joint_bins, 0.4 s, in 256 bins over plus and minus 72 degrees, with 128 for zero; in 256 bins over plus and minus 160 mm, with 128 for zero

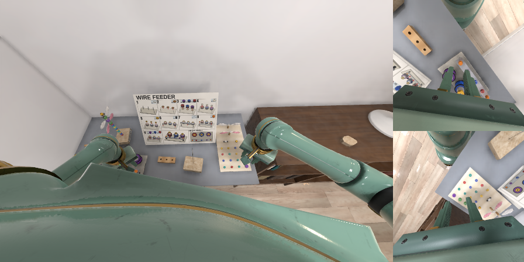R joints 40 40 -67 121 91 -119 135, 318 -161 193, 0 0 -100, 42 91 0, 36. L joints -31 44 -2 129 67 -105 110, 194 341 127, 0 0 -100, -76 64 0, 25. Torso joints 500. Base. Head 12 59. Camera 90 14 722, 50 11 -86, 21 -98 0

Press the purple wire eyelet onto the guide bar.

128 128 128 128 128 128 128 81 134 128 122 134 133 117 140 57 128 128 128 128 128 128
